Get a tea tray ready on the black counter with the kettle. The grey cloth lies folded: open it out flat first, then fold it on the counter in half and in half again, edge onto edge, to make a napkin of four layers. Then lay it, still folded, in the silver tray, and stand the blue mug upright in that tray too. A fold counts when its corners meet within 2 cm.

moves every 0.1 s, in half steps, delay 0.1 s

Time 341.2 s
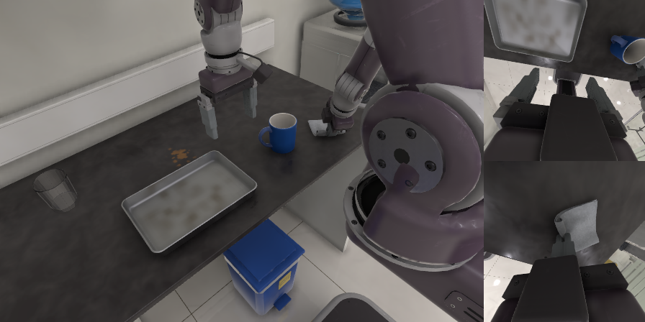C542 R559647439497592540494460591003e581532393 L489594384500600500577500564094e512483346

hold
hold
R502496494502500501509
R501494492502500501523
R501490487
R502486484
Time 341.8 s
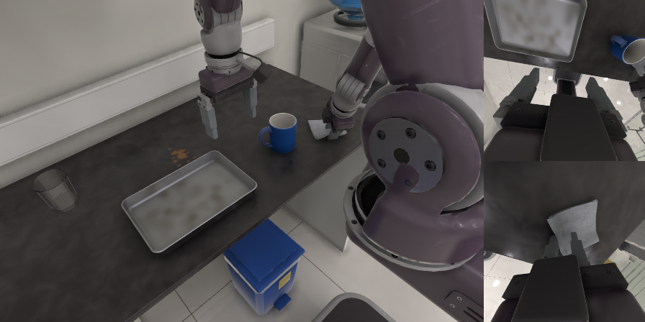C542 R559646437497591541494459591026e581530392 L489594384500600500577500564094e512483346

R503466482
R503450482496500499508e490442504 Le500502500
R501458487482500497500
R501476492467500497500
R501490498470500499500e474466565 Le500502500
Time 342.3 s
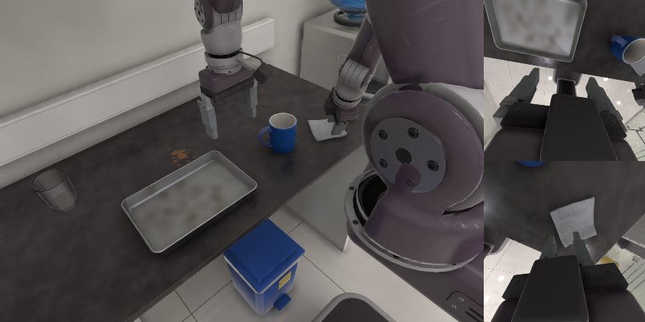C542 R559637434498595530494470595034e577518398 L489594384500600501577500564094e512483346

Re494490526
Re508504497 Le501504498
Re512508485 Le499502502
Re513510484 Le498500506
Re516514483 Le498502506
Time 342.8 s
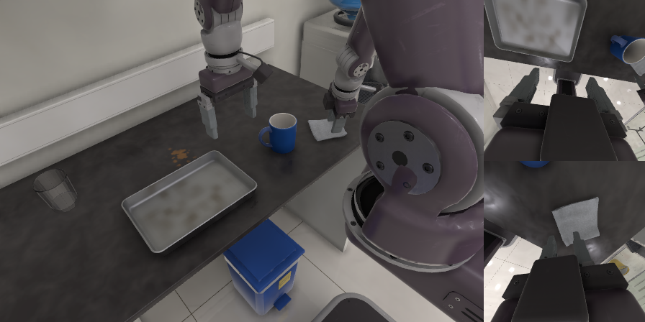C542 R559637434498597524494476597034e578517399 L489594384500600500577500564094e512483345

Re516514481 Le498502506
R500502500492500499506e506508502
R502506501475500499500e478492556 Le499498502
R504510501462500498500
R502510501464500499500
